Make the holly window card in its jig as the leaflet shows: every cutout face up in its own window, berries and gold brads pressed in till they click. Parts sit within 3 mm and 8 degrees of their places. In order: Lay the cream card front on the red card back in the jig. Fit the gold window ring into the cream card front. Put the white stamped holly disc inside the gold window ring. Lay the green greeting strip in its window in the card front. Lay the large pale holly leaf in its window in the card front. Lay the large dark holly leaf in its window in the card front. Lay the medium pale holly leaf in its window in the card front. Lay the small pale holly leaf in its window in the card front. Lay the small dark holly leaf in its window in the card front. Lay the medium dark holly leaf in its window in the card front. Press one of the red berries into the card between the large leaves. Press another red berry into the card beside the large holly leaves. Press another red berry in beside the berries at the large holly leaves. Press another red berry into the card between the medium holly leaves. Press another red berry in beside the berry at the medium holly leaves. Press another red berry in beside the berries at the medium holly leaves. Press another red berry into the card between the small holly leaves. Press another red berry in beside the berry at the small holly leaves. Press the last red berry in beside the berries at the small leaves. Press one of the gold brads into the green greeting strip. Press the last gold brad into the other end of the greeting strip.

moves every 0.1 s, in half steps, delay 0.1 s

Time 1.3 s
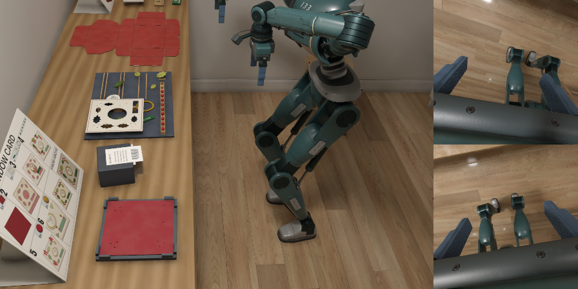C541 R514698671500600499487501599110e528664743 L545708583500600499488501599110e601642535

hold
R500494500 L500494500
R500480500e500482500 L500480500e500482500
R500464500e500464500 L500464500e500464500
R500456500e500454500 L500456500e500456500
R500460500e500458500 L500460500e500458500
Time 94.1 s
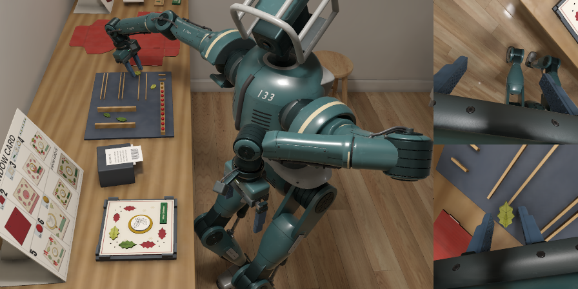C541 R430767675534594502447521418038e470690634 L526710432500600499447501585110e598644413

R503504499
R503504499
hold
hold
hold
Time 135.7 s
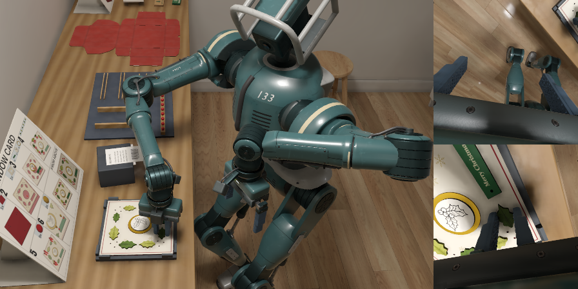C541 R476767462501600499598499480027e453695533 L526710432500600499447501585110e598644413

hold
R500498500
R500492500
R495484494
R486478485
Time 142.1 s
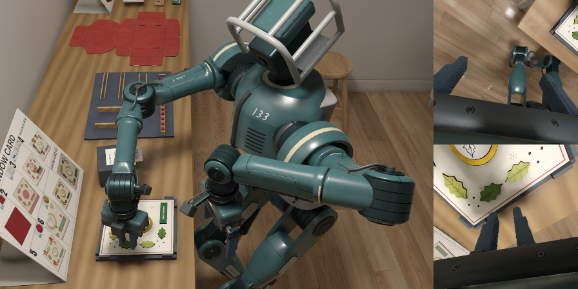C541 R454757442500600500594500465023e456691517 L510710414500600499460501592110e579644385

B514522477
B510516483
B505509490
hold
hold
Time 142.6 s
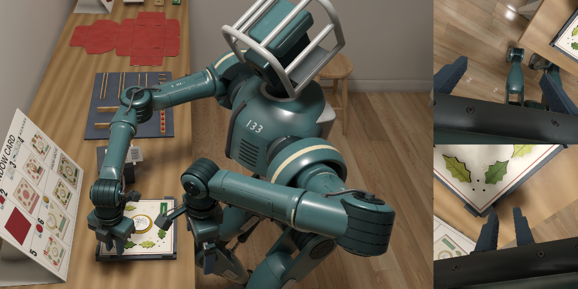C541 R447757438500600500591500458023e455691512 L501710405500600499467501594110e567644371

hold
hold
hold
hold
R499490504
R499478516500498500500
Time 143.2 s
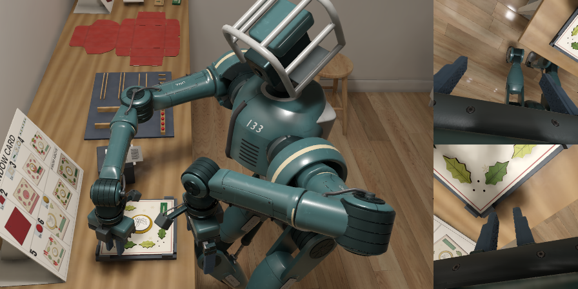C541 R447757438500600500591500458023e456691513 L501710406500600499467501594110e567644371

R494464540500496500500
R492456568500494500500
R490468600500490500500
R490486624501486498500
R492498642501484498500
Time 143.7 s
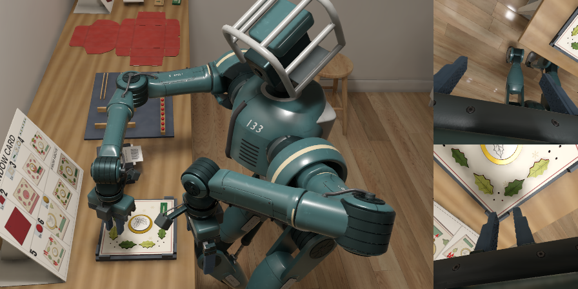C541 R446748452499600499593500463023e450685527 L501710406500600499467501594110e567644371

R496502650501484498500
R501502654501484498500
R505502652501484498500
R511502650503484499500
R515502651503484499500
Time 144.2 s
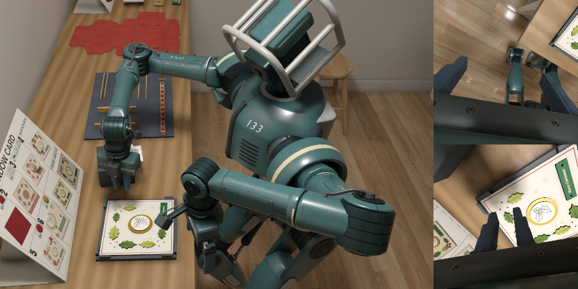C541 R444748491499600499597500476023e451685566 L501710406500600499467501594110e567644371

R520502647501484498500
R523502650501484498500e594496628
R527502647501484498500
R533502646501482498500
R540502646501482498500
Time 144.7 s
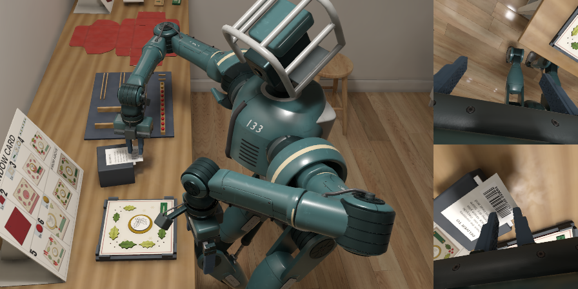C541 R450748530499600499600501491023e473685602 L501710406500600499467501594110e567644371

R542506643501484498500
R545518640501484498500
R545532628503486499500
R538542604503488499500e613504519
R529546578500492500500e580502507
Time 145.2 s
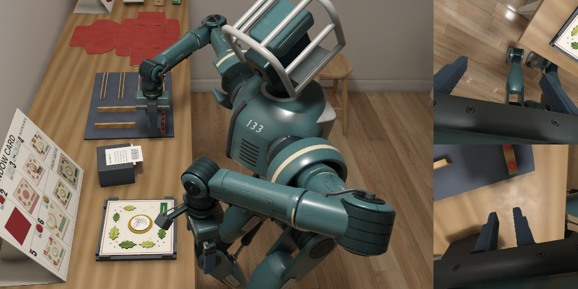C541 R461752568499600500600501506023e513686621 L501710406500600499467501594110e567644371

R517540546500496500500e543498501
R509530523e516500499
R502518508
R501508503
R500504500
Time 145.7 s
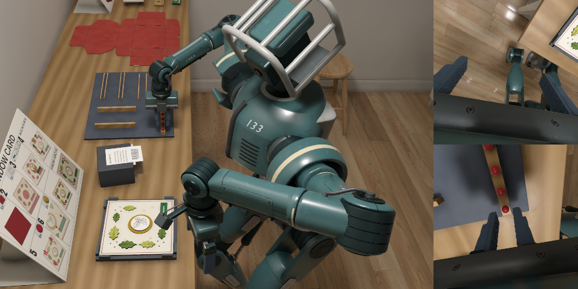C541 R465761580499600500600501510023e524687622 L501710406500600499467501594110e567644371

hold
hold
hold
R502506501500498500500
R501514503
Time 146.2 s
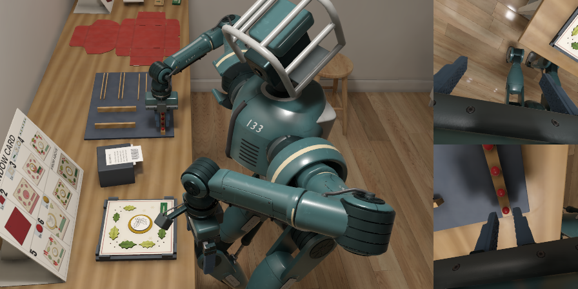C541 R465761580499600500600501510023e524687622 L501710406500600499467501594110e567644371

R501520503
R500520500
R500514500
R500508500
R500504500
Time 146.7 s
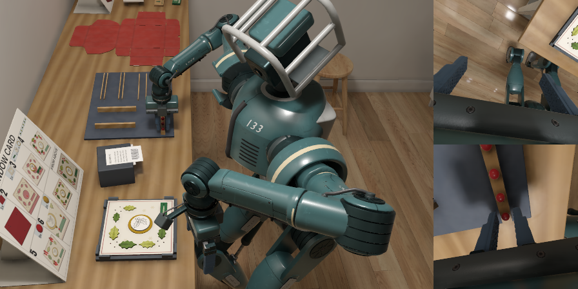C541 R465766580499600500599501511023e523686622 L501710406500600499467501594110e567644371

hold
hold
hold
R500500500500500500477
hold
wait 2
